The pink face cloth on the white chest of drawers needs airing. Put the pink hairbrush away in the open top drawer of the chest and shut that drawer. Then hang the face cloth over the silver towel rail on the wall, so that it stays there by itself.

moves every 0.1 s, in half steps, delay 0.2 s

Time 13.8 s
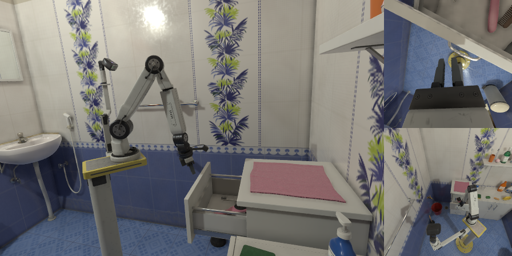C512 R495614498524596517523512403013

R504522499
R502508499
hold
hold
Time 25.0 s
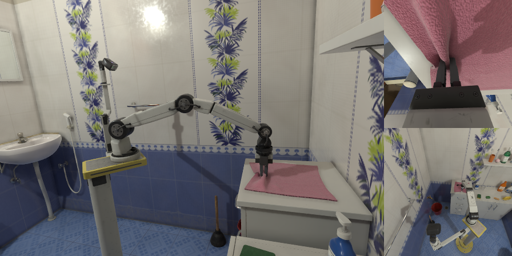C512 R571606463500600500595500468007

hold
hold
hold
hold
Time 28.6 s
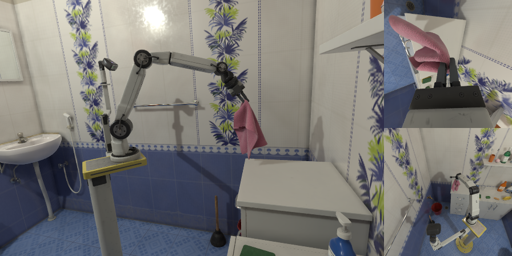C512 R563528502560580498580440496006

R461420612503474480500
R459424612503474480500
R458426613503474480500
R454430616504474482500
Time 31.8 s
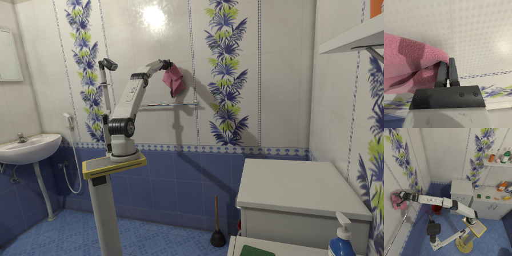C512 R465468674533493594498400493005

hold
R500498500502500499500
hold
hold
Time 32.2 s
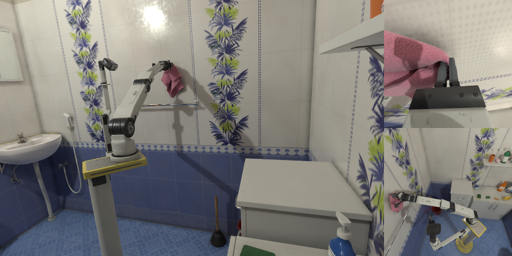C512 R465468677532489594497401490004

hold
hold
hold
hold
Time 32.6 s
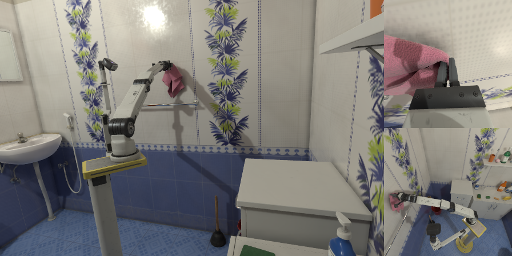C512 R464468677532489594497401489004

hold
hold
hold
hold
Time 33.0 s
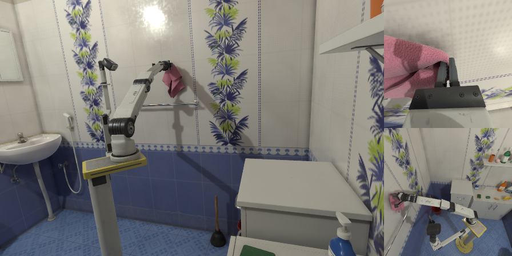C512 R465468677532489594497401490004

hold
hold
hold
hold
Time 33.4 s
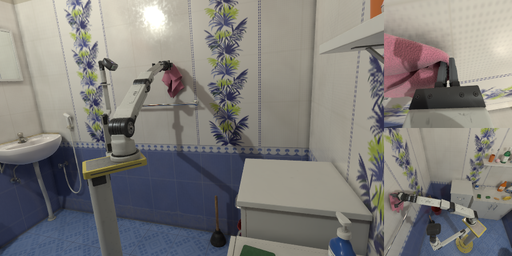C512 R465468677532489594497401490004

hold
hold
hold
R501502502
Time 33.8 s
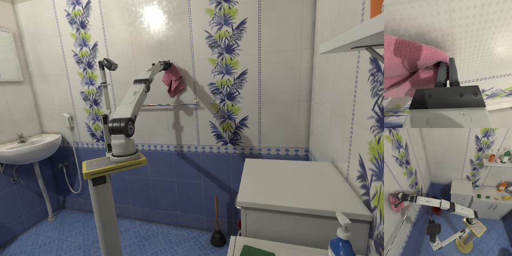C512 R465468677532489594497401490004

R503512508504500499500
R505526515
R507540519500500500500
R506546517496500501500
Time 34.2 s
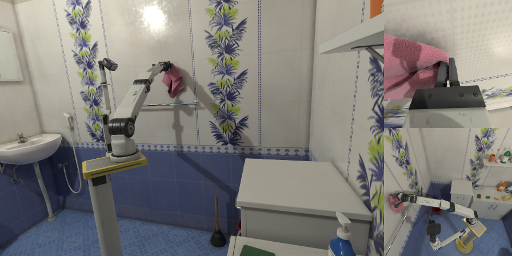C512 R465469678532488594496401488004

R503552514491500503500
R503556509485500505500
R502560506481500507500
R501564504477500506500
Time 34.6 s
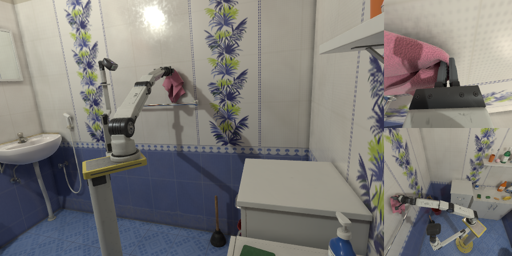C512 R466480681532493595498400493004

R501568502473500508500
R498570501472500510500
R499574498472500510500
R499576498474500509500
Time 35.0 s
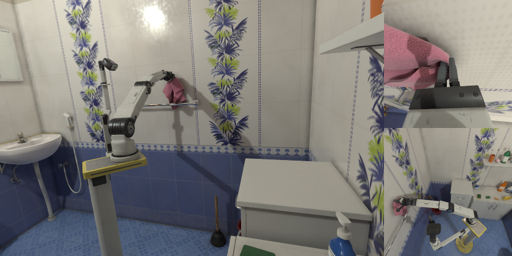C512 R466493682532511594503401510004

R498574494474500509500
R495570485472500510500
R486550460467500510500
R478528433465500510500
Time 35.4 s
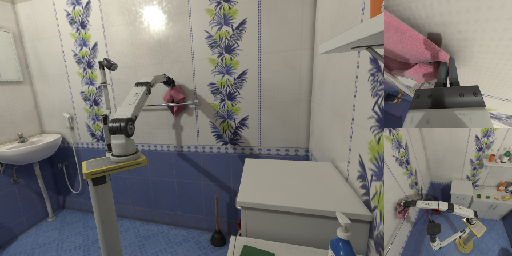C512 R466509681530531590510405529004

R473514418466500512500
R472514415468500511500
R470524415472500510500
R473536418474500509500
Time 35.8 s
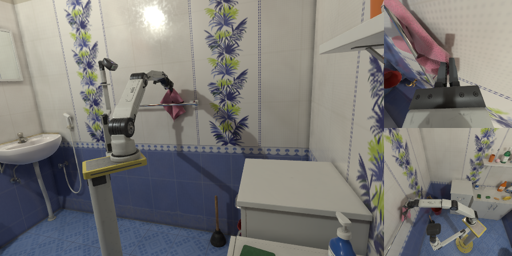C512 R461515667527553580517415550004

R476552428477500508500
R480564437479500506500
R482574451481500507500
R487582464481500507500
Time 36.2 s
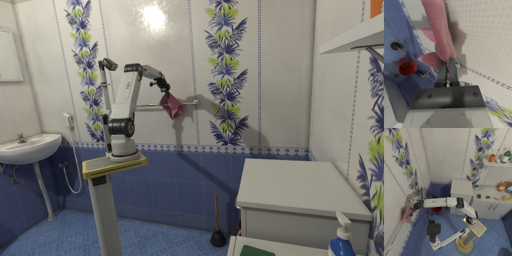C512 R456524651523568570522426564004

R493588479481500507500
R497590492481500507500
R503590508481500507500
R507586521483500506500
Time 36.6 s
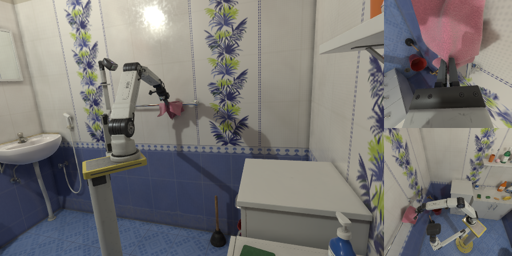C512 R453541644520577560525437573004

R512578534483500506500
R515566543484500504500
R518552551486500503500
R518538551491500503500
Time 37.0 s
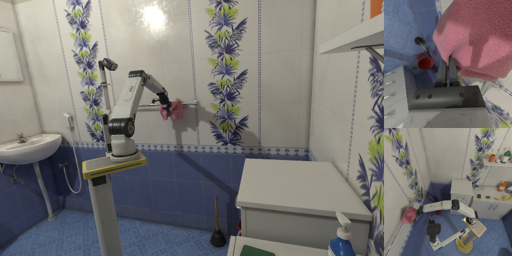C512 R455557649517584551527446580004

R516526545492500503500
R513516536494500502500
R507508521
hold
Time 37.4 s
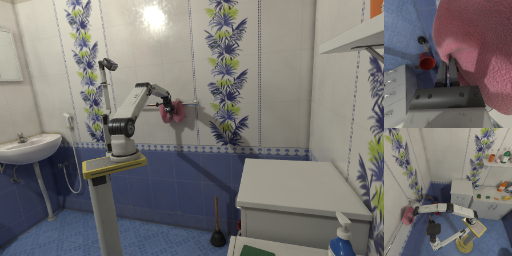C512 R459566660515589544528454584004

hold
hold
hold
hold
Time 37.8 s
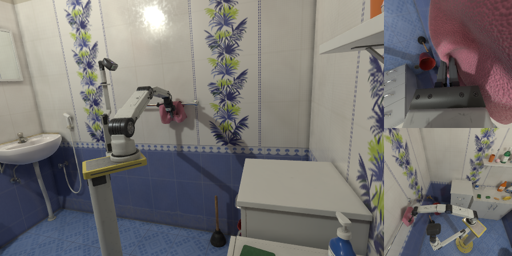C512 R459567662515589543528454584004

hold
hold
hold
hold
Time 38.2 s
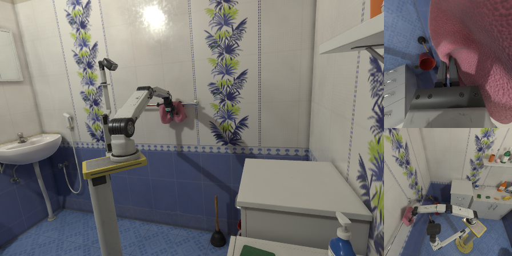C512 R459567662515589543528454584004

hold
hold
hold
hold
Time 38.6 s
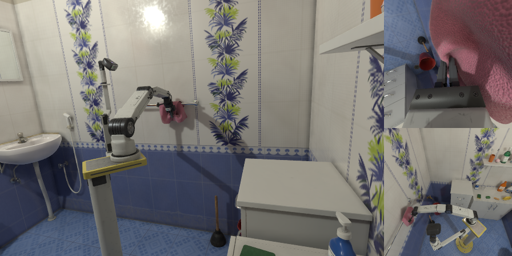C512 R459567662515589543528454584004

hold
R500500500500500500540
hold
hold
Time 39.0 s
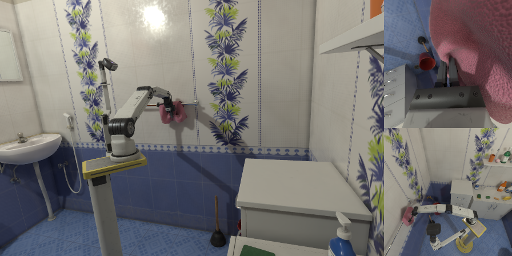C512 R459567662515589543528454584004

hold
R499500496
R493498481
R487496464
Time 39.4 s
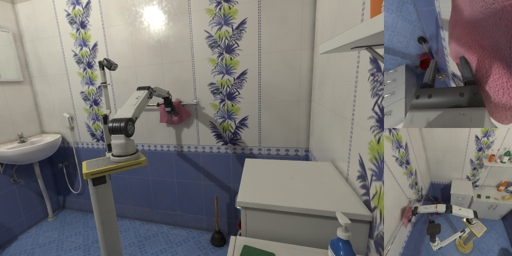C512 R459567661515589543528454584044

R482494451
R479490442498500501524
R478486432
R475482424
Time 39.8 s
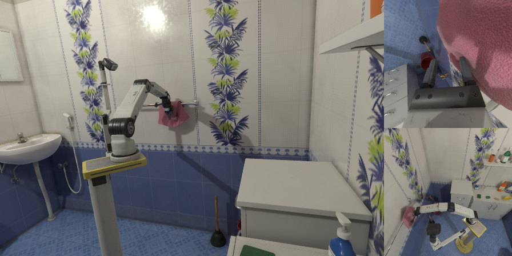C512 R456566653515589543528454584044

R474476422
R474476427
R479482442
R487488462
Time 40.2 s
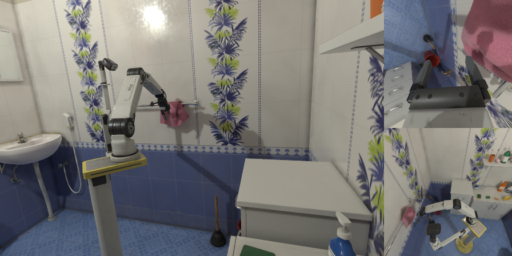C512 R451562638515589543528455585068

R494494483500500500500
hold
hold
hold
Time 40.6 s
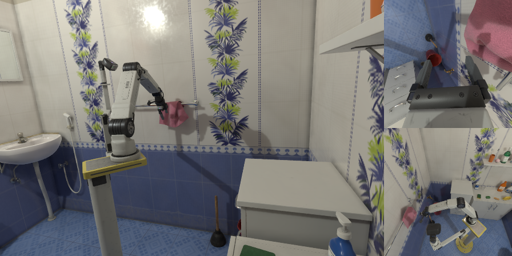C512 R449559631514589543528455584068

hold
hold
hold
hold
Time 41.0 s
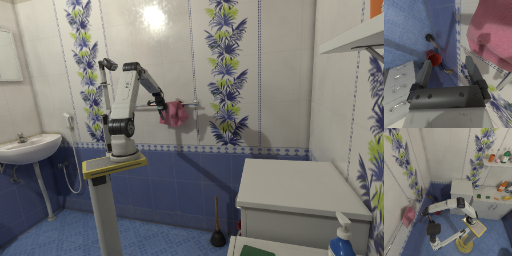C512 R449559631514589543528455585068

hold
hold
hold
hold
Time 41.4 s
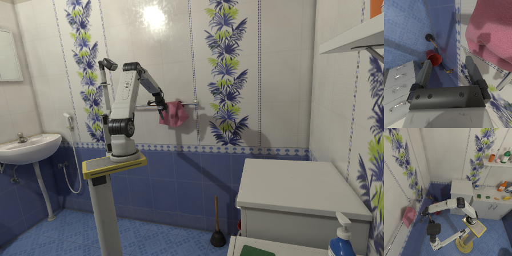C512 R449560631514589543528455585068

hold
hold
hold
hold
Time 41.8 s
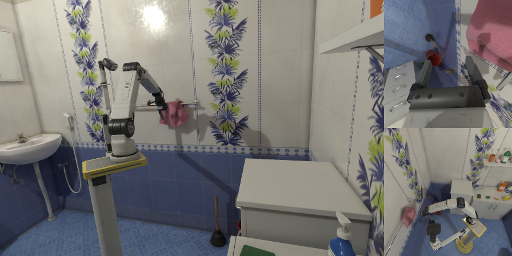C512 R449560631514589543528455585068

hold
hold
hold
hold
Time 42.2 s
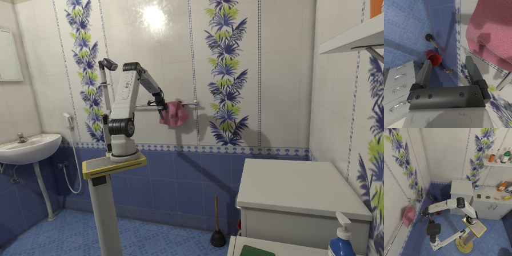C512 R449560631514589543528455585068

hold
hold
hold
hold
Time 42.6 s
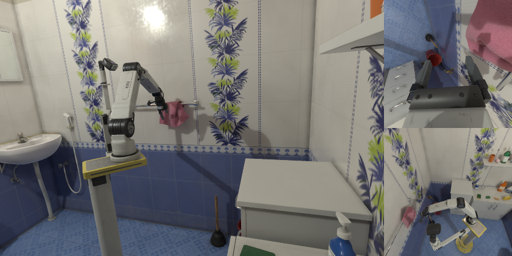C512 R449560631514589543528455585068

hold
hold
hold
hold
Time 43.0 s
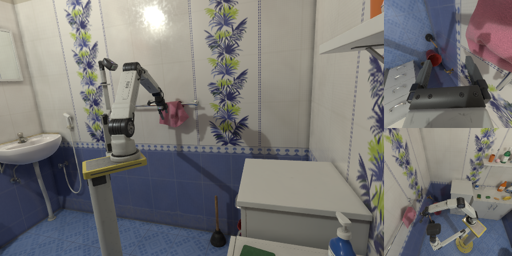C512 R449560631514589543528455585068

done
